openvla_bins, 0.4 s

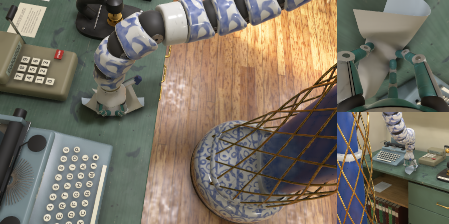R -183 -7 940, -13 46 88, 5 89 -46, 41, tips 0 -54 147, 14 7 147, -13 8 146. Camera 1664, 12 -41 -90

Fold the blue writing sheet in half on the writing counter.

128 128 127 124 128 127 74 128 128 128 128 128 128 128 128 128
